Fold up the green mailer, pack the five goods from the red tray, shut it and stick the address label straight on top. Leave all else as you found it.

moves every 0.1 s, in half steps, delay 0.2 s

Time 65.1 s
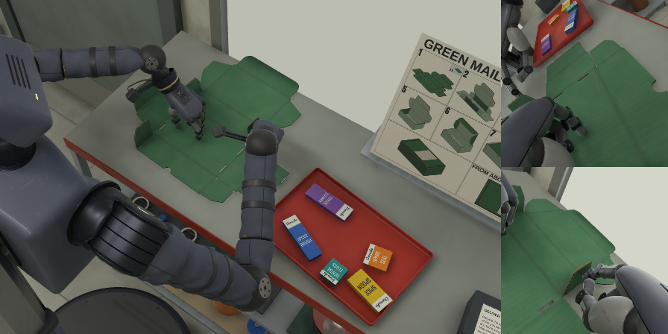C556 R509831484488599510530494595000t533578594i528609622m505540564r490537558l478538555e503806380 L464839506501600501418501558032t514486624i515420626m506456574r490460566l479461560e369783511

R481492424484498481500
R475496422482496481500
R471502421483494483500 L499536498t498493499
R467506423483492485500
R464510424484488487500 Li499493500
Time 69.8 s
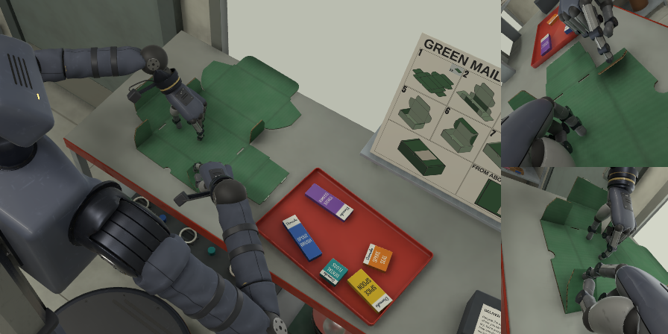C556 R477838458485598512477485596000t533578594i530609621m505540564r490537558l478538555e510796353 L465839505501600501419500558035t515488624i515420625m506456568r490460560l479461555e370783510

R506484493497512499500 Lt500493500i500504500m500500501
R513454478490528497500 Lr500499500
R526446462489536500500 Lt501493500m500499500
R537460451492538501500 Lm500500499
R538486449494536502500
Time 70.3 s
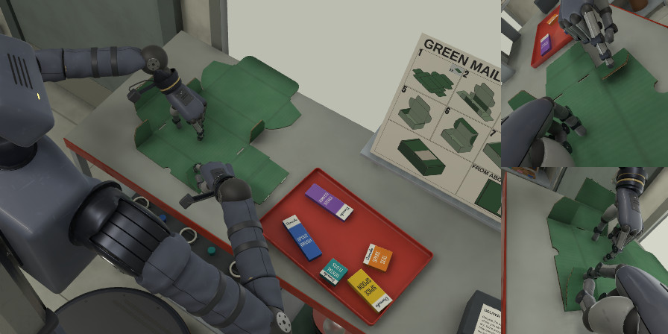C556 R478837458487598511475486596000t533578594i528610621m505540564r490537558l478538555e512795353 L465839505501600501419500558035t514488624i515420625m506456568r490459560l479460554e370783510

R535508454495536504500 Lt501494500
R526514473495524504500i501500500 Li501503500m500500501
hold
hold
R501504504
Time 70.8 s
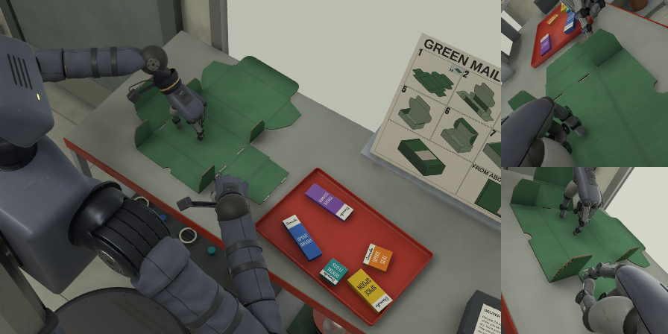C556 R487833445487599511506490599000t533578594i528610621m505540564r490537558l478538555e510788339 L465839505501600501419500558035t514488624i515420625m506456567r490458560l479460554e370783510

Lr499500501l500500501
R503502503499502498500 Lt500495501i500503501m500500501
R517490504493510492500 L492538501
R534478504486520486500 L490540502
R543476505482524481500 Lt501493500i501504500
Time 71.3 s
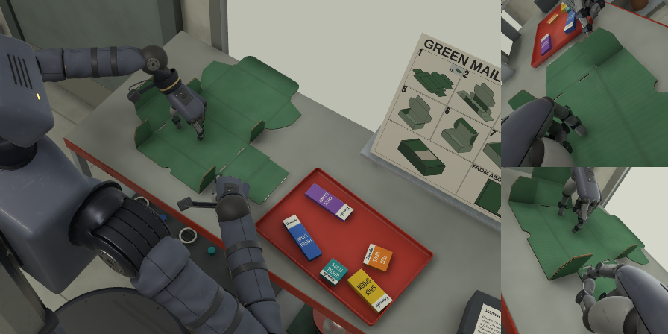C556 R487833445488599510507491599000t533578594i529610621m505540564r490537558l478538555e510788338 L465839505501600501419500558035t515488624i515420625m506456568r490459561l478460555e370783510

R543482507481526479500 Lt501492500i501506500m500500499r500500499l500500499
R543490507481526479500 Lm500500498r500500498
R543494507481526479500 Lt501493500i501505500l501500498
R543500507485526478500 Lt501494500l501500499
R541508505487528479500 Li501504500
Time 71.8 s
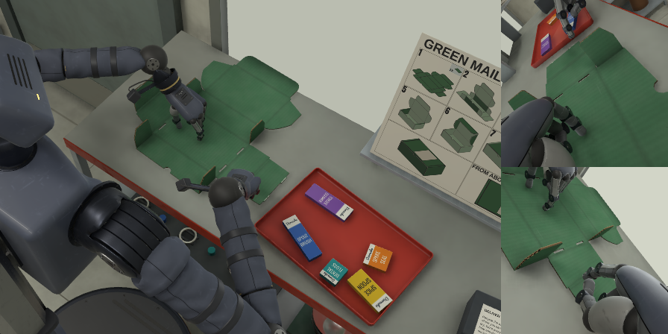C556 R497828445505600497527502596000t533578594i529610621m505540564r490537558l478538555e510793347 L465839505501600501419500558035t515487624i515420625m506456568r490459560l478460555e369783510

R541518505489530478500 Li500504500r500500501
R541526505491528478500 Lt500495500m500500501l500500501
R541534505490528476500 Li500503500
R538542504489528478500 Lr500500501
R526546505491518482500 Lm500500501l501500501
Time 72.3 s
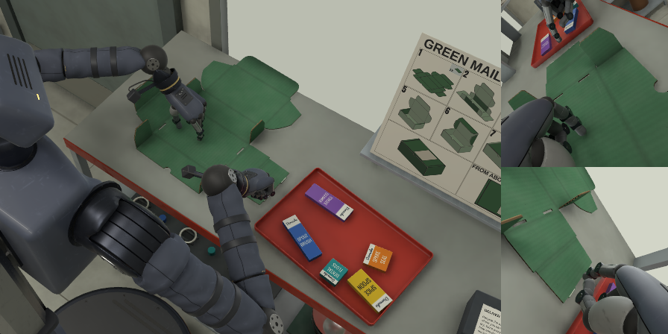C556 R509830444522596483552503585000t533578594i529610621m505540564r490537558l478538555e508800356 L465839505501600501419500558035t514487624i515419625m506456567r490459560l479460554e369783510

R509544507493506488500 Lt501496500r500500501
R499530509 Lm500500501
R495516509497500499500 Lm500500501r500500501
R492508512
R489508515 Lm500500501
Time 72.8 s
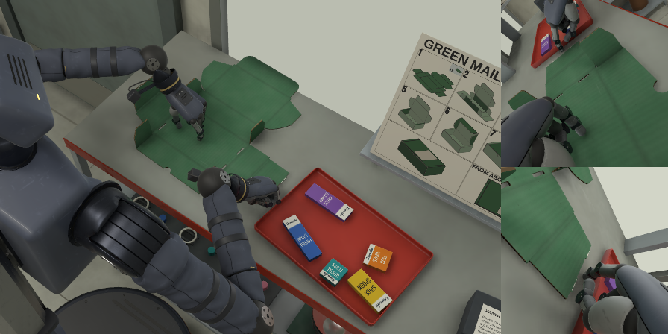C556 R514839445532591474564500577000t533578594i529610621m505540564r490537558l478538555e503804361 L465839505501600501419500558035t514487624i515419625m506456568r490459561l479460555e369783510

R492508512506500510500 Li501502500l500501501
R498508507516500524500
R503508503523498530500i502498501
R503508503523498530500 Li501504501
R501508504523498532500i504497501
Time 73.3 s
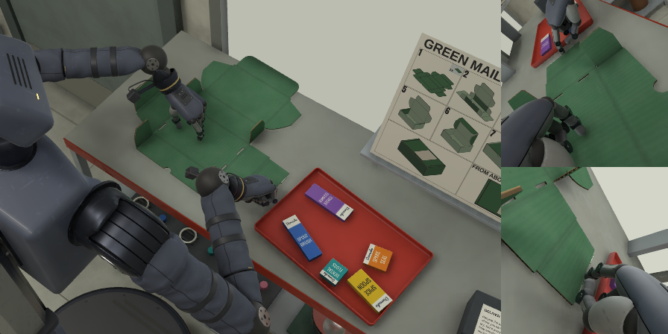C556 R512840446526594479564499577000t533578594i527611621m505540564r490537558l478538555e502805360 L465839506501600501419500558035t514487624i515419625m506456569r490459562l479461556e369783510

R500506504523498532500 Ll500499499
R498506505523498530500 Lt501494500m500500499
R498502505522498528500 Lr500500499
R496498506517498521500e510478470 Li500504500l501500499
R497492508510496515500i506497501 Lm500500499r500500499
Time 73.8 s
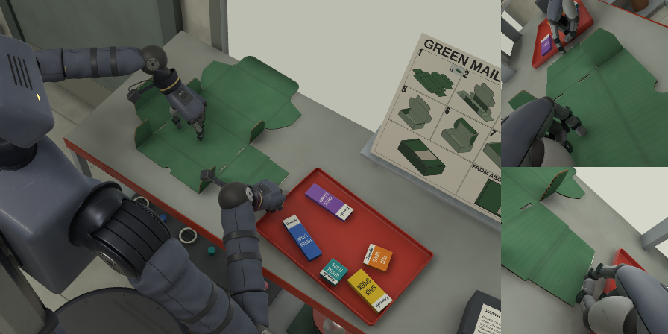C556 R512841446501600500565500576000t533578594i526610621m505540564r490537558l478538555e503800348 L465839505501600501419501558035t515488624i515420625m506456569r490459562l478460556e369783510

R494486511506496509500
R490480513i507497501
R486476514 Lt501494500i501502500
R483472517i508497501
R479472523 Lm500500501l500500501
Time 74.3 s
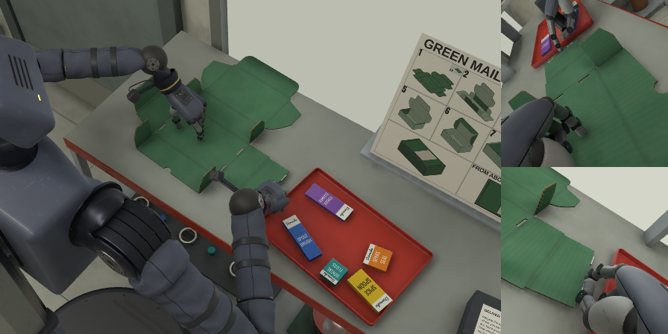C556 R511838447490599509565500576000t533578594i525610621m505540564r490537558l478538555e505797344 L465839505501600501419501558035t514488624i515420625m506456568r490459561l479460555e369783510

R476476527i509497501 Li501503500
R472492528502494506500
R472512528503492507500
R472524528501482508500i510498500 Li501503501
R487514527503476501500i498502499 Lt501494501m500500499l500500499
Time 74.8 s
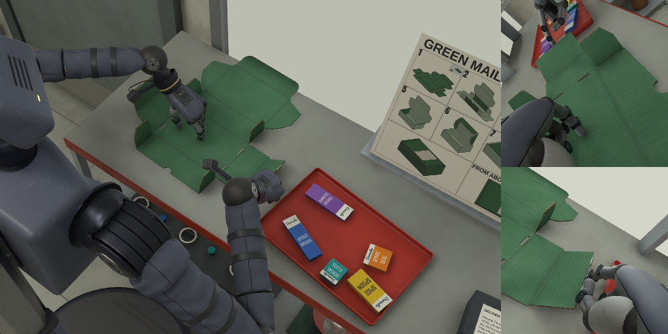C556 R508831450490599511566498575000t533578594i525609622m505540564r490537558l478538555e505799347 L465839505501600501419500558035t514488624i515420624m506456569r490459561l478460555e369783510

R491506521504472499500i495502499
R494502517503472497500 L493540498
R503502512503472497500 Ll501500500
R513504506504472499500i499501500 L492542501t501493500i501504500
R537502485504470499500 Li501505500r500499499
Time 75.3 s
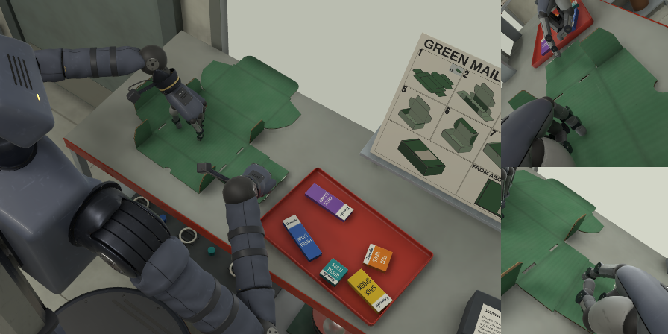C556 R502834455487599511549497587000t533578594i530609621m505540564r490537558l478538555e507798349 L465839506501600501418500558035t515488624i515420625m506456568r490459561l478460555e369783510

R560498468504468499500 Li500505500m500500499l500500499
R574488460502468495500
R573478462498470490500 Li500504500m500500499r500500499
R548474485501470491500
R516478513507468495500 L490542502t501493500i501502500
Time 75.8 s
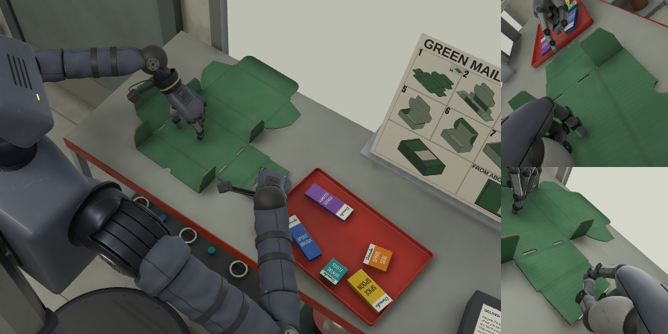C556 R513832449487599510523493597000t533578594i529610621m505540564r490537558l478538555e517782341 L465839505501600501419500558035t515488624i515421625m506456567r490458560l478460554e370783510

R500480528510468498500 Lt501494500m500500501r500500501
R498480529511468500500 Ll501500501
R499480530511470500500 Lt501494500i501504500
R499480530511470500500
R497480531511468500500 Lt501493500
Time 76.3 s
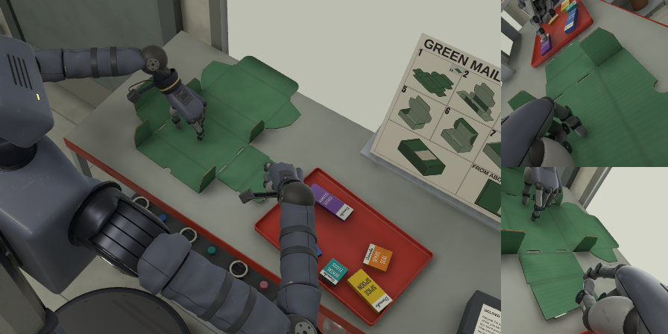C556 R518825450489598514494486599000t533578594i529610621m505540564r490537558l478538555e522774342 L465839505501600501419500558035t515488624i515420625m506456568r490458560l479460554e370783510

R497478529511468500500
R498478529511468500500 Lm500500499r500500499l500500499
R500478528511470500500
R501478530511470500500
R500480532513470499500
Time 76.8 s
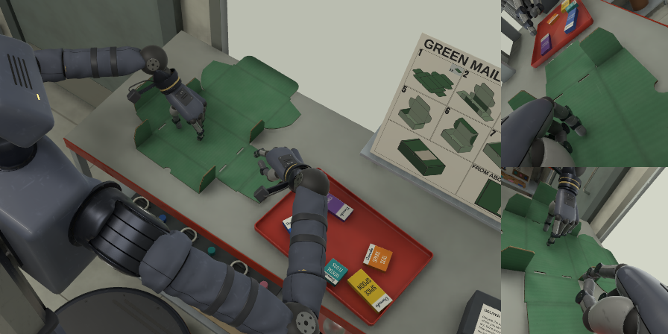C556 R516819457485597520466476591000t533578594i529610621m505540564r490537558l478538555e523778349 L465839505501600501419500558035t515488624i515420624m506456568r490458560l479460555e369783510

R498478533513468499500
R499478530511470500500
R500486522506480500500
hold
R502504506500498500500 Lm500500501
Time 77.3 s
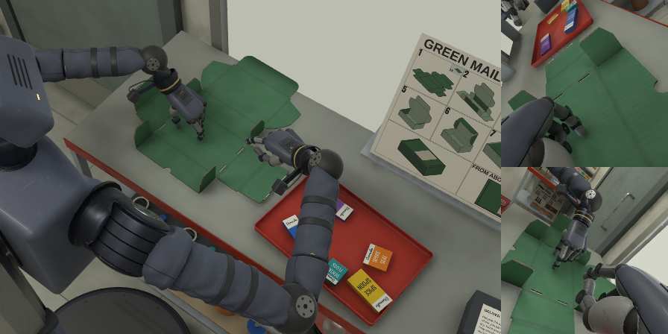C556 R515812464478594526442466574000t533578594i529610621m505540564r490537558l478538555e523783361 L465839505501600501419500558035t515488624i515420624m506456567r490458559l479460554e369783510

Ll500500501
Li500503501r500500501
hold
hold
hold
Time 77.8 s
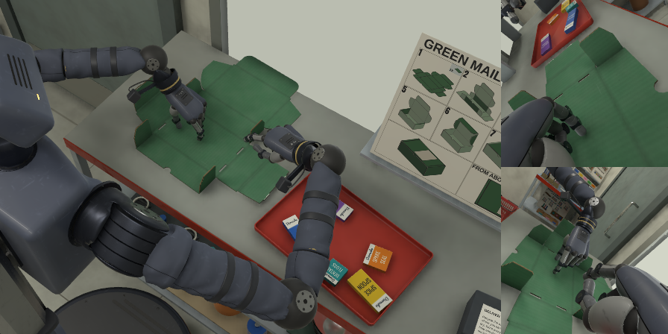C556 R515811465478594527439465571000t533578594i529610621m505540564r490537558l478538555e523783363 L465839505501600501419500558035t515488624i515420625m506456568r490458560l478460555e369783510

R507508508 Lt501495500
R508510510 Lm500500501
Li501502500
Lr500501501l500500501
R504502505 Lt501496500i501501500m500500501
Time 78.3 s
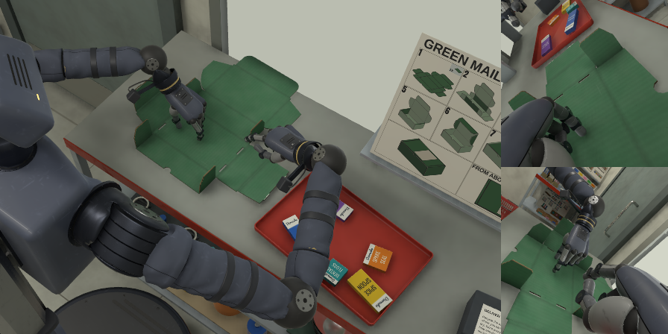C556 R515812465478594526439465571000t533578594i529610621m505540564r490537558l478538555e523784363 L465839505502600501419501558035t514488624i515420625m506456568r490458560l478460555e369783510

Lt501495501
Rt500499501
Rt499487515i497499501m500500501
Rt494459529i492498502m500501505r500501501l500500501 Li500502501
Rt488432529i489496502m501501506r500502505l501500502
Rt487432516m501502508r500501505
Rt487446501i494497501r500502506l501501504
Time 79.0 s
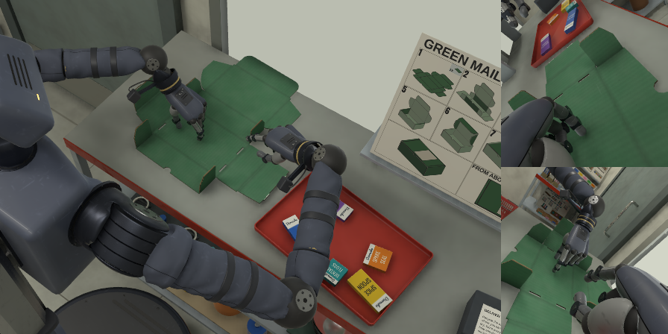C556 R515812465478594527439465571006t530554617i523610623m505540567r490538559l478538555e523784363 L465839505501600501419500558035t514488624i515420625m506456569r490459561l478460556e369783510

Rm500502504
Rm500502502
hold
hold
Li501502500
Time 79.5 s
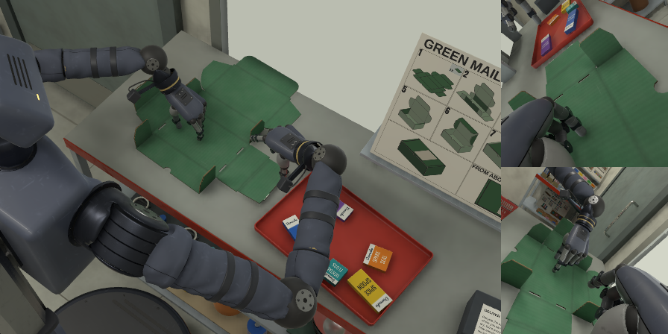C556 R515812465478594527439465571071t515488623i515606624m506543574r490540566l479539559e523784363 L465839505501600501419500558035t514488624i515420625m506456569r490459561l478460556e369783510

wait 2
Lt501494500i501503500
Lt501492500i501505500m500500499r500499499l501500499
Lm500500498r499499498
Lm500500497l500499498
Lt501493500
hold
Li501504500
hold
Lm500500501
Ll501501500
Lt500494500l501501501
Li500503500r500500501
Lm500500501
hold
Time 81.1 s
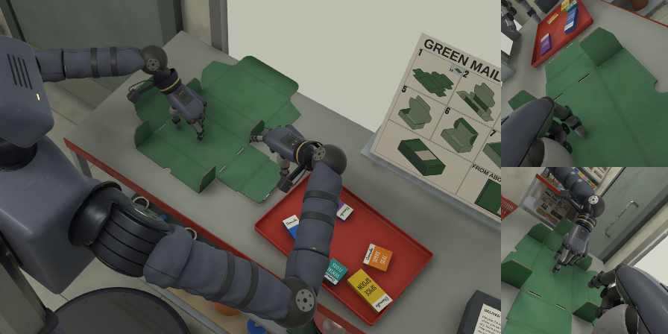C556 R515812465478594527439465571072t515488623i515606624m506544575r490540566l479539559e523784363 L465839505501600501419500558035t515488624i515420625m506456567r490459560l479460554e369783510

hold
hold
hold
hold
Lt501494500i501503501
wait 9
Lt501495500m500500501r500500501l500500501
hold
hold
hold
hold
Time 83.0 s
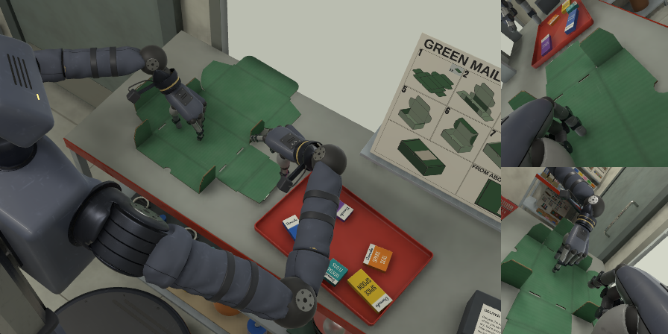C556 R515812465478594527439465571072t515488623i515606624m506544575r490540566l479539559e523784363 L465839505502600501419501558035t514488623i515420625m506456569r490459561l478460556e369783510

hold
hold
Lt501495501
hold
hold
Lt501494500
Lt501493500i501503500
Li501504500m500500499r500500499l501500499
hold
Lt501494500i501503500
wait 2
Li500503501
Lt500495501m500500501
Rt502501501i500501500 Lr500500501l500500501
Rt525516503i502508497m499500511r500499503l500500501
Rt552546493i506524487m498521541r499505528l500498509 Lt501495500i501502500
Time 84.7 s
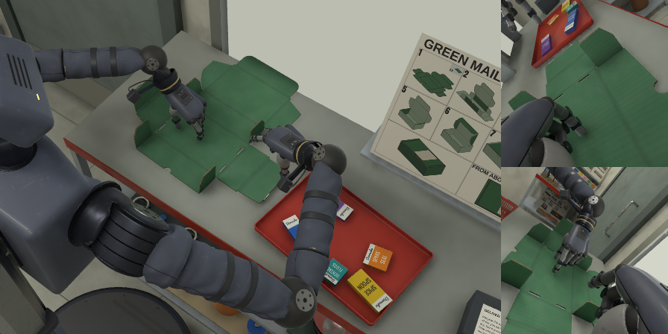C556 R515812465478594527439465571072t515488623i515606624m506544575r490540566l479539559e523784363 L465839505501600501419501558035t514488624i515420625m506456569r490459560l479460555e369783510

Rt557575474i509532478m497570548r495541553l494515536
Rt528589456i509529477m499602518r493587540l484556541
Rt490575456i506515486m500583490r494597502l480580516
Rt476544474r498560483l485565493
Rt482517491l495529487
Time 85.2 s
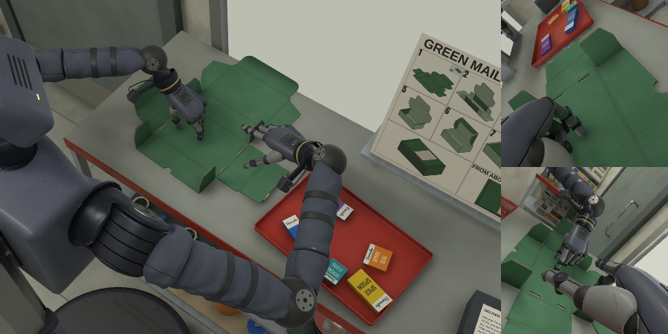C556 R515812465478594526439465571044t580574591i525639602m504627622r484600622l468571604e523784363 L465839505501600501419500558035t514488624i515420625m506456569r490459561l478460556e369783510

Rt494500503i501494505m500485510r500497503l500506496
Rt494490512i502485514m500435518r502459518l503483510
Rt488483517i503479517m501399485r505412500l511442510
Rt480479516i502476516m501416448r506410460l517422479
Rt482486508m501459441r505445439l513442455
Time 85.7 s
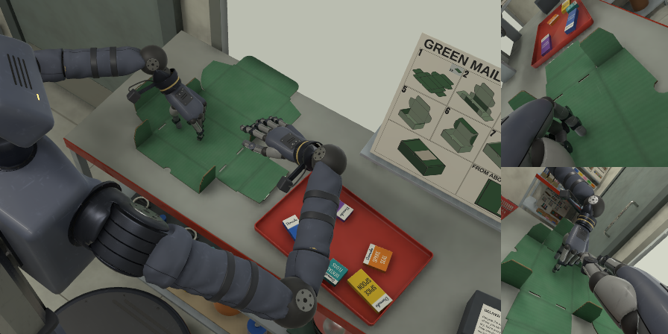C556 R515812465478594527439465571007t554596584i528633608m504604626r484613618l461607598e523784363 L465839505501600501419500558035t514488624i515420625m506456569r490459561l478460556e369783510

Rt488492504i499489505r502484458l510478458
Rt495498500r501499486
Rt498498500m500500497r500501494l501501495
R503506501496506500500l500501496
R502508488490518497500t500499499
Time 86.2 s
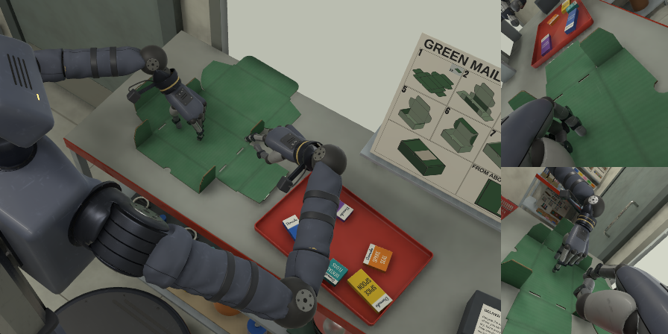C556 R515812465478594527439465571000t533579595i529610622m505540565r490537563l478537558e523784363 L465839505501600501419500558035t514488624i515420625m506456569r490459561l478460556e369783510

R505512479487530494500
R504512477486534493500
R503514480486534493500
R503514481486536493500 Lt501494500
R502516482486536493500
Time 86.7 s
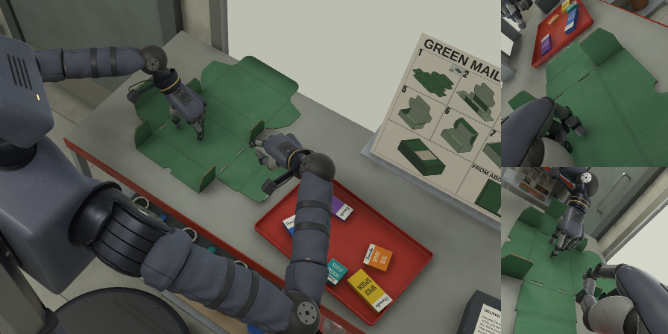C556 R516813460488597521455475586000t533578594i528610622m505540564r490538559l478538555e524780355 L465839505501600501419500558035t514488624i515420625m506456569r490459561l478460556e369783510

R501518480484534493500
R501520480484534493500
R502520484484534493500 Lt501495501
R501522487484534493500
R500522489486536493500
